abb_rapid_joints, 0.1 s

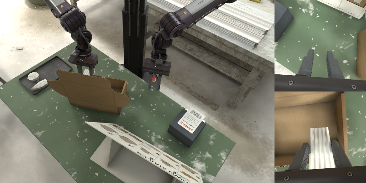R joints 75 25 -91 80 -74 -21 144, 549 -97 944, 19 -1 -98, -3 -100 1, 43. L joints 76 52 -95 100 -55 -29 129, 564 227 972, 44 0 -90, 0 -100 0, 24. Torso joints 850. Base. Camera 1128 254 1690, -59 -10 -80, -21 98 3
T_ROB_R: MoveAbsJ [74.8,25.0,-91.1,80.0,-73.7,-21.4,143.9], vmax, fine, tool0;
T_ROB_R: g_MoveTo 42.8;
T_ROB_L: MoveAbsJ [76.3,52.5,-94.6,99.8,-55.5,-28.7,128.9], vmax, fine, tool0;
T_ROB_L: g_MoveTo 23.9;
Set_torso [849.9];
Set_base [0.0,0.0,0.0];

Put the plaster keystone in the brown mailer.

T_ROB_R: MoveAbsJ [75.4,16.3,-91.4,71.8,-73.4,-20.9,143.7], vmax, fine, tool0;
T_ROB_R: g_MoveTo 36.7;
T_ROB_L: MoveAbsJ [76.3,52.5,-94.6,99.8,-55.4,-28.7,128.9], vmax, fine, tool0;
Set_base [0.0,0.3,0.0];
